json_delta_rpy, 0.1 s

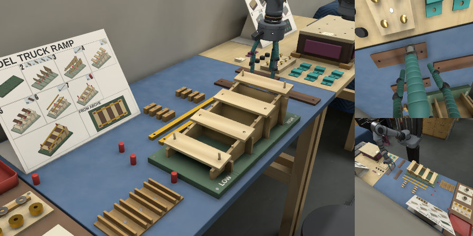R 507 -15 21, 1 0 -100, -86 -51 -1, 87. Base. Camera -75 1241 572, 55 -67 -50, -77 -64 0

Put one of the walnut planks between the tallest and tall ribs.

{"arm": {"position": {"x": 2.2, "y": -1.3, "z": -5.3}}}
